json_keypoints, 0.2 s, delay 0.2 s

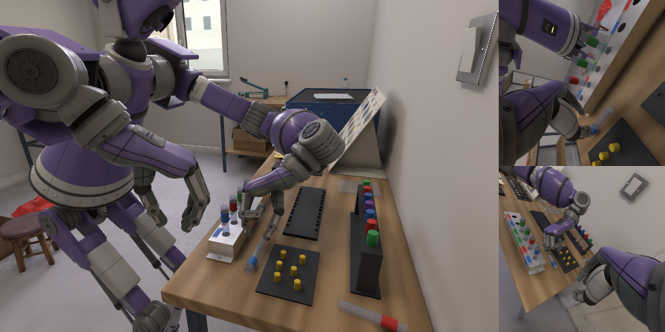R 376 -286 984, 0 0 -100, 87 50 0, 19, tips 15 30 125, 21 64 125, 4 64 125, -12 64 122. L 446 -119 859, -2 -51 -86, 100 -3 0, 14, tips 15 -27 124, 15 -67 125, 7 -44 74, -10 -40 66. Base. Camera 588 -564 1190, -31 88 -37, 95 32 -2
{"right": {"points": [375.9, -286.3, 1104.0, 359.5, -296.0, 983.9, 393.3, -276.6, 984.0], "thumb": [15.3, 29.7, 124.5], "index": [21.0, 63.8, 125.5], "middle": [4.0, 63.7, 125.0], "ring": [-12.4, 64.5, 121.8]}, "left": {"points": [447.8, -57.9, 962.2, 462.9, -119.4, 858.8, 429.0, -118.5, 858.9], "thumb": [15.2, -26.6, 123.9], "index": [15.4, -67.0, 125.4], "middle": [6.7, -44.1, 73.5], "ring": [-10.0, -40.1, 66.0]}, "base": [0.0, 0.0, 0.000]}

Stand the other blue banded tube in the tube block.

{"right": {"points": [375.8, -286.2, 1104.1, 359.2, -295.9, 984.0, 393.4, -276.2, 984.2], "thumb": [15.5, 29.3, 124.6], "index": [21.0, 63.7, 125.2], "middle": [4.1, 63.9, 125.0], "ring": [-12.5, 64.4, 121.8]}, "left": {"points": [448.3, -59.4, 958.4, 463.8, -119.9, 854.5, 429.5, -118.9, 854.5], "thumb": [15.3, -26.5, 123.9], "index": [15.5, -66.0, 125.4], "middle": [6.6, -44.2, 73.7], "ring": [-10.0, -40.0, 66.0]}, "base": [0.1, 0.1, 0.000]}
